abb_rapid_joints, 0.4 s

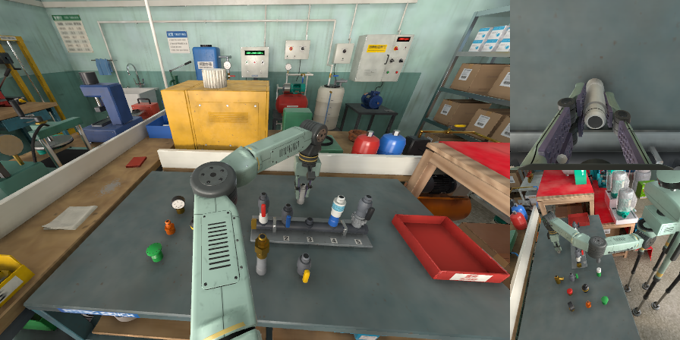R joints -21 102 88 74 79 95 129, 809 -172 54, 0 0 -100, -4 -100 0, 23. Torso joints 615. Base. Camera 245 2 515, 84 1 -54, 2 -100 0
MoveAbsJ [-21.2,102.0,87.9,73.6,78.9,95.2,129.4], vmax, fine, tool0;
g_MoveTo 23.2;
Set_torso [614.5];
Set_base [0.0,0.0,0.0];

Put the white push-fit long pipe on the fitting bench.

g_MoveTo 46.4;
